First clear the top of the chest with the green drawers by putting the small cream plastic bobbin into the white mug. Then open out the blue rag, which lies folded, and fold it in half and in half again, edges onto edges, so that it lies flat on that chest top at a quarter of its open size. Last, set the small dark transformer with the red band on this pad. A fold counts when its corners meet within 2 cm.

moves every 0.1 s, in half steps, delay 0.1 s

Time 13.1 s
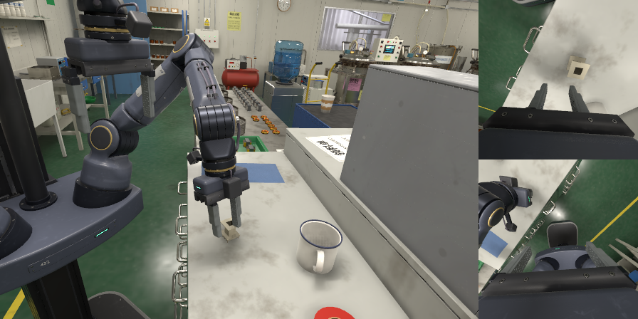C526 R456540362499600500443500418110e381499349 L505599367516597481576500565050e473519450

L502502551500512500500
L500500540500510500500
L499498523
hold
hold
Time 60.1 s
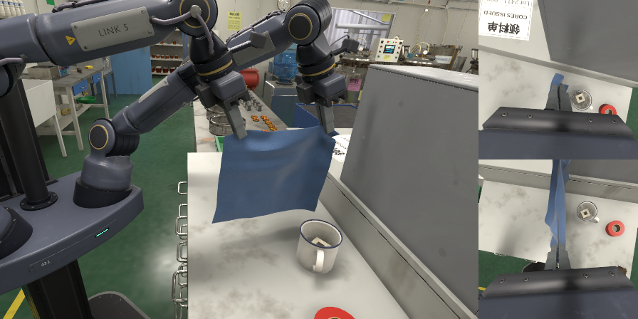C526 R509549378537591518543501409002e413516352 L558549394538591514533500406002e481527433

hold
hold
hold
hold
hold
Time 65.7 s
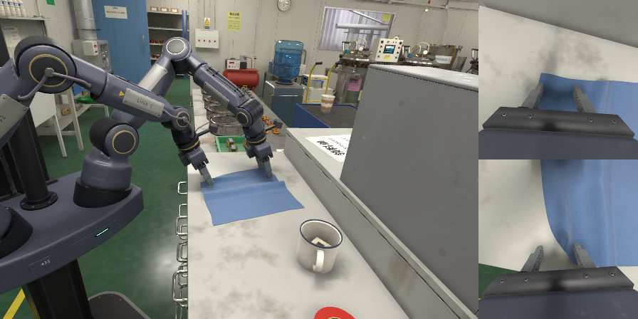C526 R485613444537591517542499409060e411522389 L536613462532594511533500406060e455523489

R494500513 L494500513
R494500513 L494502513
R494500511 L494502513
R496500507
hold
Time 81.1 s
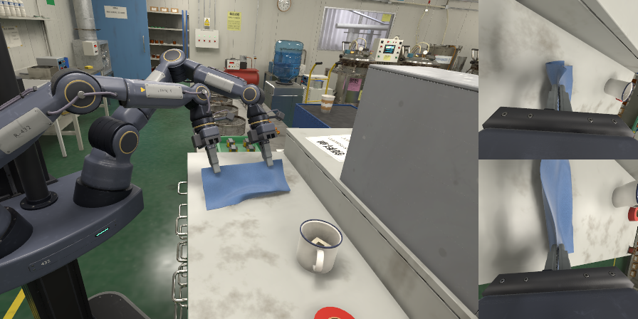C526 R494601430533584457532448421003e413540408 L535601447529585455532447421002e447536505

R487524519489500496500 L487522519487500496500e482546536
R492514512492500498500 L492514512
R497504503
hold
hold
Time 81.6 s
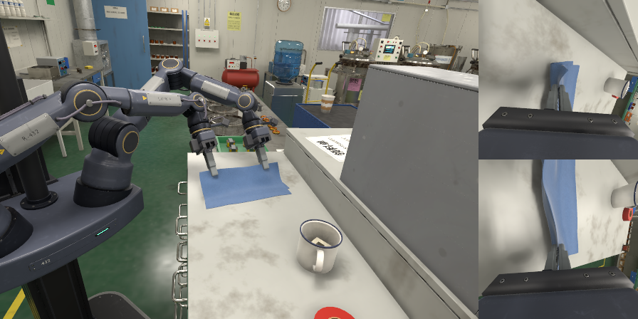C526 R492605434535580451530441425003e413545412 L534605451531581450530441425002e444541510

R496498499
R494500506 L496500507
R488502517 L491502520
R484504529 L486504531
R482506536 L484506535
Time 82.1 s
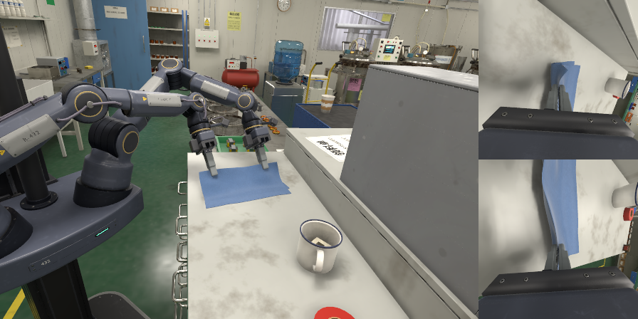C526 R491605436535580451530441425003e412548414 L533605453531581450530442425002e442542511

R482508534 L485506533
R484506530 L486504531
R486502523502500501500 L487504525
R490502511
hold
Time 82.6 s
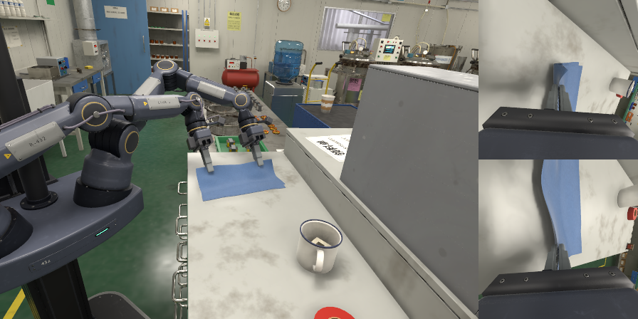C526 R488607445534580451530442425003e412554417 L529607461531581450530441425002e438544514

hold
hold
hold
R494504506503498499500 L493502508501498496500
R491508516505496497500 L490508518504496493500
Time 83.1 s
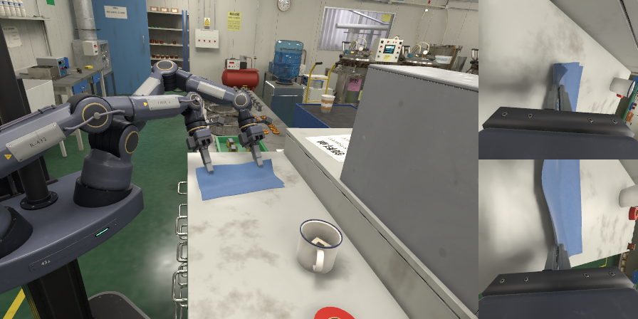C526 R488608445535581452530442424003e412554417 L529608462532581450530442425002e437544514

R487510521506496496500 L486510523506494494500
R487512521506496496500 L489510522508494494500
R487512519505496497500 L489510520508494494500
R490510518505496497500 L489510520506496494500
L492506512
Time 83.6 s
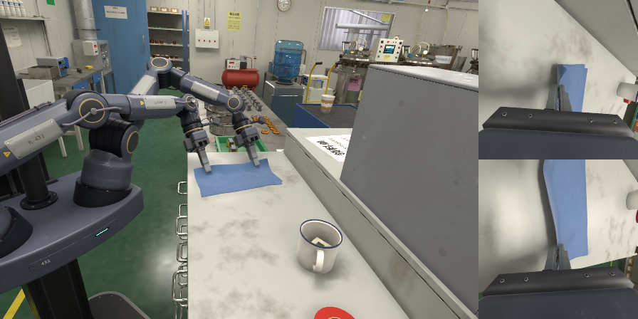C526 R485611451539582457532445423003e409552419 L527611468539582457531445423002e431542514

R495500503 L496500505503498499500
L499498497
hold
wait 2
R499500497
R499500496
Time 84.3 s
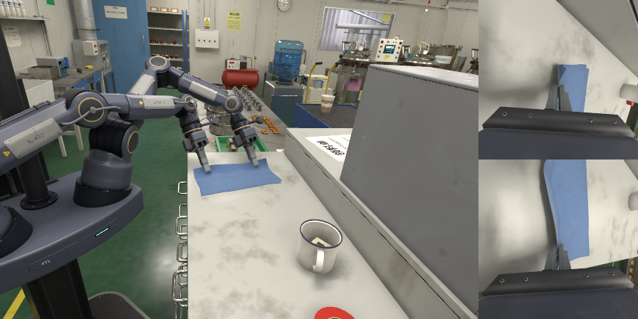C526 R485611451539582458532445423003e409552419 L527611468540582458531445422002e431541514

hold
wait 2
R496500499500500500523 L498498499500500500524
hold
hold
R499498497
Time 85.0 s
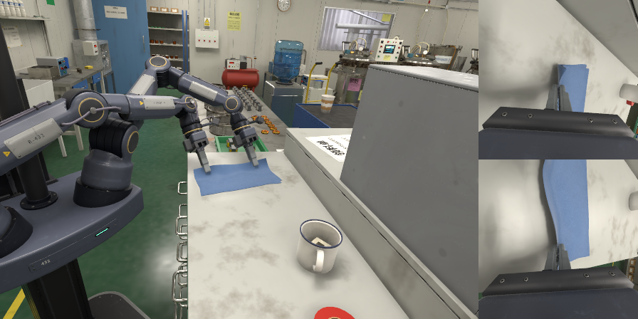C526 R485611451539582458532445423011e409552419 L527611468540582458531445422007e431541514

hold
hold
hold
hold
R493482508510500501524 L494482506508500502524
R491466516519500506500 L491466514516500508500
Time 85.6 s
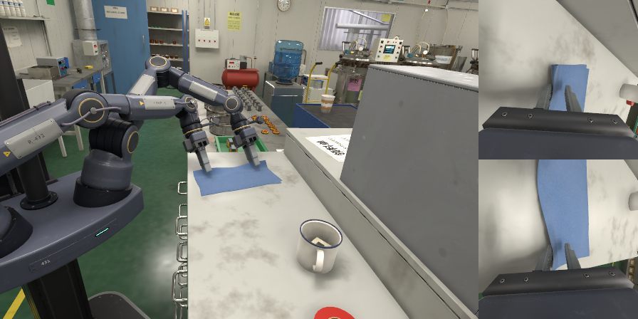C526 R485610452539583460532447421026e409551418 L526610469539583460532447421026e431540513

R491456514527500509500 L490458511524500510500
R496462505530500510500 L494462504528500511500
R503464499534500513500 L497464495534500513500
R505470491534500513500 L498470487535500514500
R506474487532500512500 L499474485532500512500
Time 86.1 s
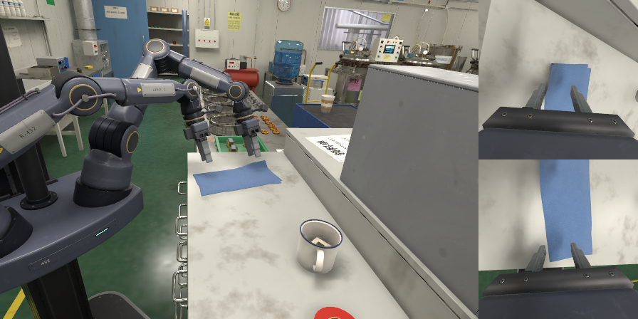C526 R485602454530593481535470411050e410541411 L525602470530593480536470412050e434526503

R504478489526500511500 L499478489526500511500
R502486494517500506500 L499486496517500506500
L496494499
L496498501500500500500
hold
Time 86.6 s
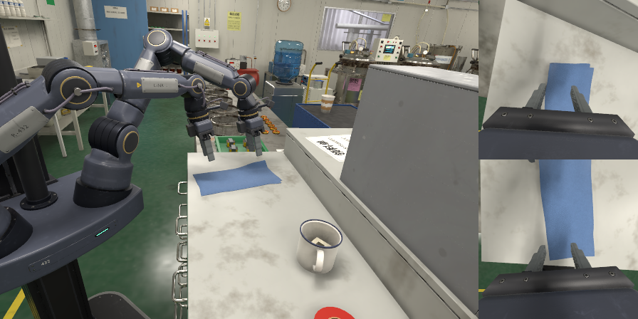C526 R486598452525597496537487408050e413534401 L525598468524597495537486408050e439518493

R496498499
hold
R497506501503500503460 L500506500504500501460
R501520504509500505460 L506522500511500504460
R503530503513500506460 L510534503513500504460
